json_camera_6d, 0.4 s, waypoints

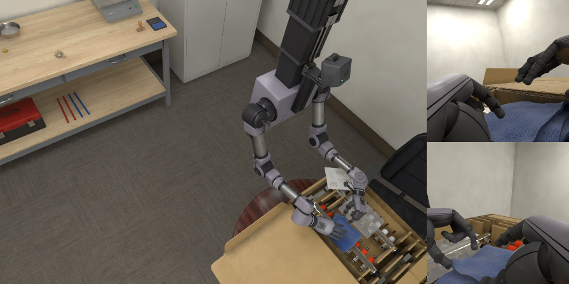R 618 428 1707, 53 20 82, 77 30 -57, 65, tips 21 34 125, 26 102 125, 5 127 121, -19 131 110, -43 116 93. L 727 415 1756, -46 83 32, -20 -45 87, 27, tips 15 -17 125, 23 -75 126, 5 -43 75, -11 -40 66, -27 -37 59. Base. Camera 1735, 8 -57 -82
{"right": {"position": [0.618, 0.428, 1.707], "rotation": [0.359, -0.933, -0.004, 0.769, 0.298, -0.565], "gripper": 0.065, "thumb": [0.021, 0.034, 0.125], "index": [0.026, 0.102, 0.125], "middle": [0.005, 0.127, 0.121], "ring": [-0.019, 0.131, 0.110], "little": [-0.043, 0.116, 0.093]}, "left": {"position": [0.727, 0.415, 1.756], "rotation": [-0.863, -0.341, -0.374, -0.199, -0.451, 0.870], "gripper": 0.027, "thumb": [0.015, -0.017, 0.125], "index": [0.023, -0.075, 0.126], "middle": [0.005, -0.043, 0.075], "ring": [-0.011, -0.040, 0.066], "little": [-0.027, -0.037, 0.059]}, "base": [0.000, 0.000, 0.000]}

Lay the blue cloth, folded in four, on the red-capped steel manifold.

{"right": {"position": [0.618, 0.428, 1.707], "rotation": [0.359, -0.933, -0.004, 0.769, 0.298, -0.565], "gripper": 0.064, "thumb": [0.021, 0.034, 0.125], "index": [0.025, 0.102, 0.125], "middle": [0.005, 0.127, 0.121], "ring": [-0.019, 0.131, 0.110], "little": [-0.043, 0.117, 0.092]}, "left": {"position": [0.723, 0.425, 1.752], "rotation": [-0.863, -0.342, -0.373, -0.199, -0.447, 0.872], "gripper": 0.028, "thumb": [0.015, -0.017, 0.125], "index": [0.023, -0.075, 0.126], "middle": [0.005, -0.043, 0.075], "ring": [-0.011, -0.040, 0.066], "little": [-0.027, -0.037, 0.059]}, "base": [0.000, 0.000, 0.000]}
